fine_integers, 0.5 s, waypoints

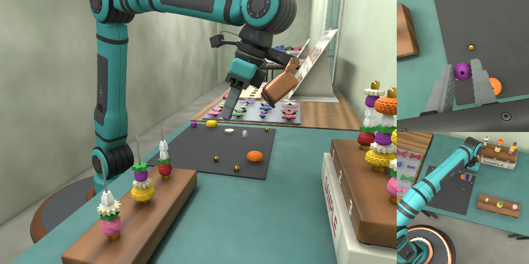R 553 -371 141, -36 7 -93, 16 99 1, 22. Camera 582 -982 301, -15 93 -32, 99 15 -4
55299,-37070,14133,-2212,-27553,-531,2156

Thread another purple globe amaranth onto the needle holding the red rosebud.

45844,-49323,18614,-2198,-27515,-440,1886
